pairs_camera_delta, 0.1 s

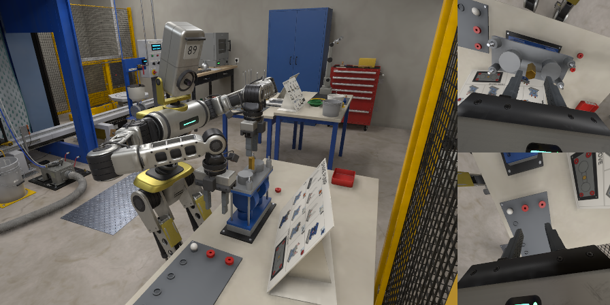R -37 162 857, 1 92 38, 90 16 -41, 45. L 85 -8 1055, 1 92 39, 43 -36 83, 45. Base. Camera 696, -1 -92 -39

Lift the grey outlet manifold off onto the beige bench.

R: position x=+1 y=-2 z=+0 rotation rx=-0.1 ry=+0.5 rz=+0.1 | L: position x=-1 y=+28 z=+3 rotation rx=-0.5 ry=+0.7 rz=+0.2 | base forward=+0 left=+0 turn_left=+0.0
